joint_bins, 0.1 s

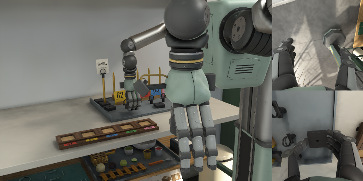R joints 100 95 -120 117 -73 -9 6, 323 -489 52, 0 1 -100, -27 96 1, 47, tips 0 -33 145, 23 32 147, 0 32 147, -23 32 147. L joints 13 126 -12 131 -68 28 -142, 332 449 284, 0 0 -100, 0 -100 0, 126, tips 0 76 145, 23 -74 147, 0 -74 147, -23 -74 147. Torso joints 810. Base. Camera 489 926 527, -13 -95 -27, -99 14 -3

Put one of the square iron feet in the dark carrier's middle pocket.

128 127 128 129 128 128 130 65 128 128 128 128 128 128 128 128 128 128 128 128 128 128 128 128 128 128 128 255 128 128 128 128 128 128 128 128 128 128 128 128 128 128 128 128
